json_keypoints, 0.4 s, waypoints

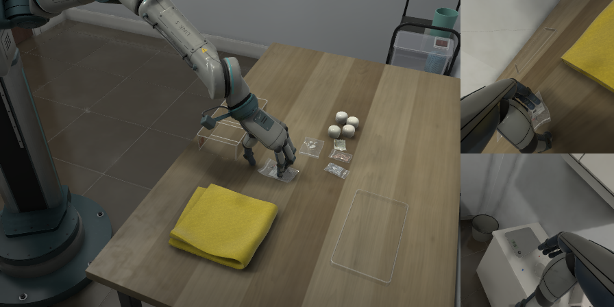R 498 0 354, 0 0 -100, 98 -17 0, 93, tips 15 -10 122, 21 103 119, 4 105 123, -13 105 119, -28 101 98. L 539 708 16, -10 7 -99, -64 -77 1, 53, tips 15 -14 122, 21 -82 123, 4 -81 123, -13 -81 119, -28 -83 106. Camera 1244 466 658, -75 17 -63, 21 98 1
{"right": {"points": [498.4, -0.2, 473.8, 442.7, 9.8, 353.8, 554.1, -10.0, 353.8], "thumb": [14.8, -9.7, 122.0], "index": [21.3, 103.4, 119.1], "middle": [3.9, 105.1, 122.9], "ring": [-12.6, 105.4, 119.5], "little": [-28.4, 101.5, 98.4]}, "left": {"points": [550.4, 699.7, 134.7, 515.3, 680.0, 16.0, 561.9, 735.9, 15.2], "thumb": [14.6, -13.7, 121.8], "index": [21.1, -82.0, 122.7], "middle": [4.2, -81.0, 122.7], "ring": [-12.6, -81.4, 119.4], "little": [-27.6, -82.8, 106.1]}}

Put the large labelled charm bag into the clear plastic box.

{"right": {"points": [498.9, 0.2, 473.5, 443.2, 10.2, 353.6, 554.6, -9.6, 353.5]}, "left": {"points": [551.7, 700.5, 138.7, 516.2, 680.6, 20.2, 562.2, 735.8, 18.9], "thumb": [14.9, -12.6, 122.1], "index": [21.2, -79.7, 122.8], "middle": [4.2, -81.2, 122.5], "little": [-27.5, -82.6, 106.3]}}
